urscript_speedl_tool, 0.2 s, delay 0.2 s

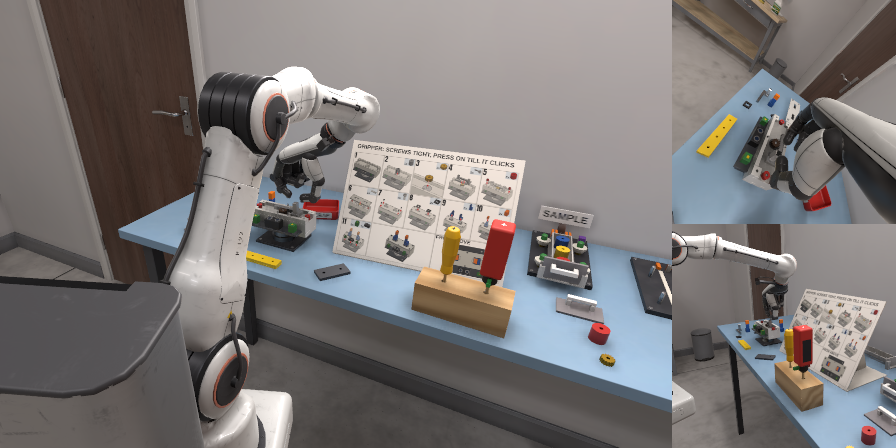R -94 446 998, -7 100 4, -87 -8 48, 11, tips 24 43 154, 25 90 157, 9 61 105, -14 57 94, -30 56 85. Base. Camera 1391, 1 46 89, 100 -2 0

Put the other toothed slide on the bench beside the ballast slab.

speedl(in_tool([0.004, 0.001, 0.075, 0.00, 0.00, 0.00]), a=5)
rq_move(235)
set_thumb([0.000, 0.000, 0.000])
set_index([0.000, 0.000, 0.000])
set_middle([0.000, 0.000, 0.000])
set_ring([0.000, 0.000, 0.000])
set_little([0.000, 0.000, 0.000])
set_base([0.000, 0.000, 0.00])
